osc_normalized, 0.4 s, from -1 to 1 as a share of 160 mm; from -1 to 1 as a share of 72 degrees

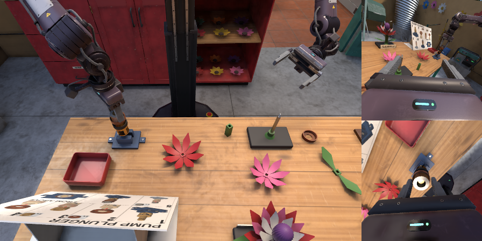R 449 -248 161, 0 0 -100, -79 -61 0, 50. L 365 348 208, 55 -83 -7, -80 -55 26, 110. Base. Camera 927 -45 678, -64 1 -77, 6 100 -4

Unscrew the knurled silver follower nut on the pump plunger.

[0.002, -0.002, 0.004, -0.003, 0.004, -0.665, 0.09, 0.000, 0.000, 0.000, 0.000, 0.000, 0.000, -1.00, 0.000, 0.000, 0.000]
